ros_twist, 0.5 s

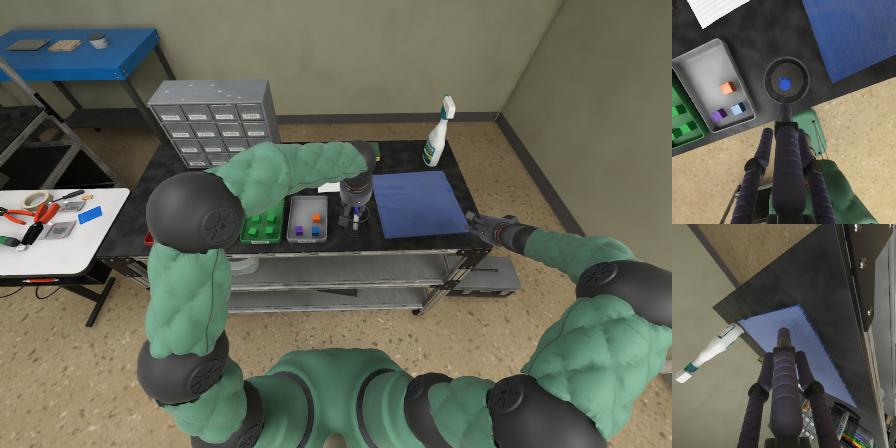R 541 -485 69, 72 5 -70, -69 -4 -72, 32. L 530 -71 183, 23 -4 -97, 9 -99 6, 33. Camera 47 -4 790, 57 -1 -82, -3 -100 0

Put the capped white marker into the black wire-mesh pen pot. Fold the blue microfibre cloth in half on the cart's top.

right_twist: {linear: {x: 0.001, y: 0.000, z: 0.000}, angular: {x: 0.00, y: 0.00, z: 0.00}}
right_gripper: {position: 0.032}
left_twist: {linear: {x: -0.001, y: -0.143, z: -0.110}, angular: {x: -0.12, y: -0.33, z: 0.53}}
left_gripper: {position: 0.033}
